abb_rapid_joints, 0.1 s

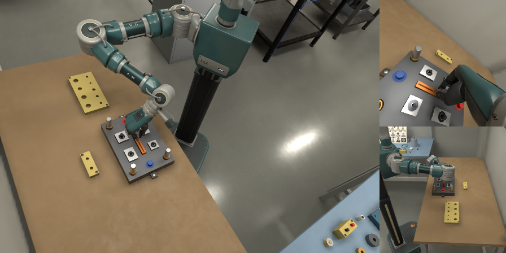R joints 83 46 -102 128 47 -100 125, 448 -138 82, -2 3 -100, 76 -65 -4, 0, tips 16 33 125, 17 51 125, 6 45 63, -10 43 56, -22 41 51. Torso joints 734. Base. Camera 934 80 980, -58 -4 -81, -37 91 21
MoveAbsJ [83.4,45.9,-101.7,128.2,47.1,-99.9,124.5], vmax, fine, tool0;
g_MoveTo 0.0;
Set_thumb [15.9,33.4,124.7];
Set_index [16.7,50.8,125.3];
Set_middle [6.3,45.0,62.9];
Set_ring [-10.0,42.6,56.0];
Set_little [-21.8,41.3,50.7];
Set_torso [734.3];
Set_base [0.0,0.0,0.0];

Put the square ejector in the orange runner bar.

MoveAbsJ [82.7,45.4,-102.2,127.9,46.1,-100.0,124.8], vmax, fine, tool0;
Set_thumb [18.3,50.0,119.6];
Set_index [17.7,43.5,122.2];
Set_middle [6.3,44.5,63.2];
Set_ring [-10.1,42.8,55.9];
Set_little [-21.4,41.4,50.6];
